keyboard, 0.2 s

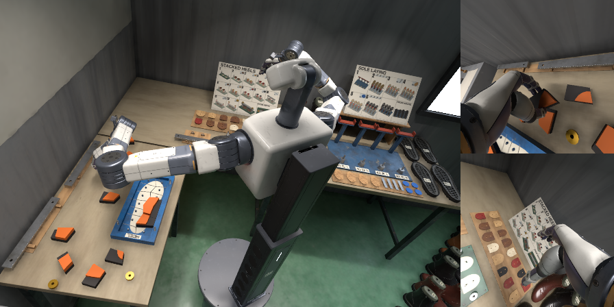R 313 689 1349, 0 100 0, -50 0 86, 96, tips 15 -12 123, 21 106 124, 4 106 125, -13 107 122, -28 104 102. L -393 969 868, 4 100 2, 83 -5 55, 36, tips 15 -21 124, 23 -72 126, 6 -72 125, -10 -43 56, -22 -42 51. Camera 1066, 11 68 73, 99 -16 0

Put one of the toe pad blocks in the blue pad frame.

L> d11 w1 e8 x15
